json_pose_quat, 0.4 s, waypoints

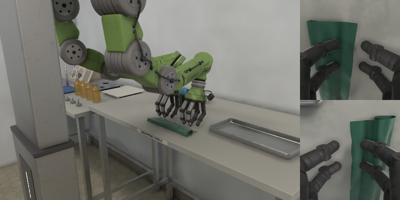R 478 -84 910, -27 0 -96, -96 0 27, 29, tips 19 -22 147, 18 22 147, -18 22 147, -18 -22 147. L 476 75 909, -27 0 -96, 96 0 -27, 29, tips 18 23 146, 18 -23 147, -18 -23 147, -18 22 147. Base. Camera -327 -847 1321, 59 76 -27, 78 -62 -4
{"right": {"position": [0.478, -0.084, 0.910], "rotation": [0.097, 0.699, -0.702, -0.095], "gripper": 0.029, "thumb": [0.019, -0.022, 0.147], "index": [0.018, 0.022, 0.147], "middle": [-0.018, 0.022, 0.147], "ring": [-0.018, -0.022, 0.147]}, "left": {"position": [0.476, 0.075, 0.909], "rotation": [0.097, -0.702, -0.699, 0.096], "gripper": 0.029, "thumb": [0.018, 0.023, 0.146], "index": [0.018, -0.023, 0.147], "middle": [-0.018, -0.023, 0.147], "ring": [-0.018, 0.022, 0.147]}, "base": [0.000, 0.000, 0.000]}

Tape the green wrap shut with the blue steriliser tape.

{"right": {"position": [0.480, -0.083, 0.926], "rotation": [0.077, 0.693, -0.713, -0.074], "gripper": 0.031, "thumb": [0.019, -0.023, 0.147], "index": [0.018, 0.024, 0.147], "middle": [-0.018, 0.024, 0.147], "ring": [-0.018, -0.024, 0.147]}, "left": {"position": [0.477, 0.077, 0.925], "rotation": [0.069, -0.702, -0.706, 0.068], "gripper": 0.065, "thumb": [0.018, 0.041, 0.147], "index": [0.018, -0.041, 0.147], "middle": [-0.018, -0.041, 0.147], "ring": [-0.018, 0.041, 0.147]}}
